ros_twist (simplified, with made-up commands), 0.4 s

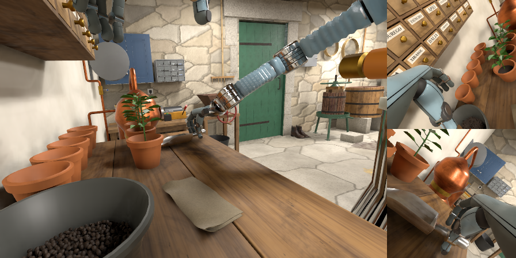R 664 -156 30, 15 -9 -99, 84 -52 17, 43, tips 16 59 127, 25 119 127, 7 119 127, -11 120 122, -27 123 106. L 476 363 307, 0 0 -100, -100 0 0, 108, tips 16 -23 126, 25 -155 127, 6 -155 127, -11 -156 122, -28 -156 103. Camera 322 582 228, 42 -88 -22, -91 -42 -5

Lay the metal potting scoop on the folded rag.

right_twist: {linear: {x: 0.000, y: 0.000, z: 0.000}, angular: {x: 0.00, y: 0.00, z: 0.00}}
right_gripper: {position: 0.031}
right_thumb: {thumb_x: 0.000, thumb_y: 0.015, thumb_z: -0.001}
right_index: {index_x: 0.001, index_y: -0.012, index_z: 0.001}
right_middle: {middle_x: 0.000, middle_y: -0.013, middle_z: 0.000}
right_ring: {ring_x: 0.000, ring_y: -0.017, ring_z: 0.000}
right_little: {little_x: 0.000, little_y: -0.016, little_z: 0.000}
left_twist: {linear: {x: 0.000, y: 0.000, z: 0.000}, angular: {x: 0.00, y: 0.00, z: 0.00}}
left_gripper: {position: 0.108}
left_thumb: {thumb_x: 0.000, thumb_y: 0.000, thumb_z: 0.000}
left_index: {index_x: 0.000, index_y: 0.000, index_z: 0.000}
left_middle: {middle_x: 0.000, middle_y: 0.000, middle_z: 0.000}
left_ring: {ring_x: 0.000, ring_y: 0.000, ring_z: 0.000}
left_little: {little_x: 0.000, little_y: 0.000, little_z: 0.000}
